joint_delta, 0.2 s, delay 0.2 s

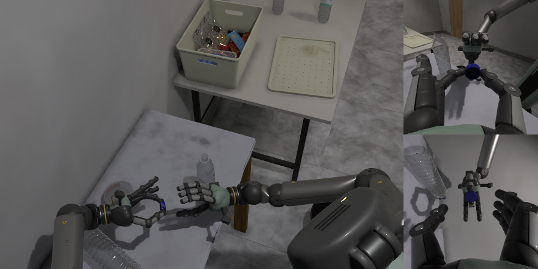R joints 53 26 -91 83 16 32 60, 550 151 187, 13 98 18, -3 -17 98, 90, tips 0 -55 145, 23 53 147, 0 53 147, -23 53 147. L joints 75 53 -94 67 -46 77 117, 566 220 199, -14 -98 -17, -99 14 0, 25, tips 0 26 144, 23 -84 143, 0 -17 146, -23 -78 145. Torso joints 709. Camera -94 285 1296, 61 -20 -77, -38 -92 -6

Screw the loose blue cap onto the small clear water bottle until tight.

R512470492481507486509479t500512500i500488500m500488500r500488500 L500499501499500500500486t500491498i500496497m500513495r500500500
